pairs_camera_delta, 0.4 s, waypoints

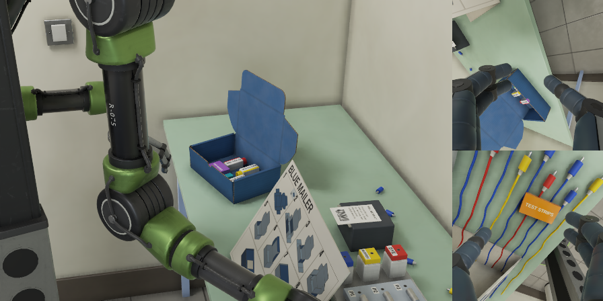R 163 430 1162, 0 88 48, -66 36 -66, 93, tips 0 -56 146, 12 54 147, -12 54 147. L -178 44 1664, 53 67 52, -83 28 49, 40, tips 0 29 145, 12 -28 146, -12 -27 146. Base. Camera 1043, 0 -87 -48

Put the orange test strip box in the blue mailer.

R: position x=-15 y=+29 z=-1 rotation rx=+0.6 ry=+19.0 rz=+10.0 grip=+7 thumb thumb_x=+0 thumb_y=-3 thumb_z=+0 index index_x=+0 index_y=+3 index_z=+0 middle middle_x=+0 middle_y=+4 middle_z=+0 | L: position x=+0 y=+0 z=+0 rotation rx=+0.1 ry=-0.1 rz=-0.1 grip=-1 thumb thumb_x=+0 thumb_y=+0 thumb_z=+0 index index_x=+0 index_y=+1 index_z=+0 middle middle_x=+0 middle_y=-1 middle_z=+0 | base forward=+0 left=+0 turn_left=+0.0
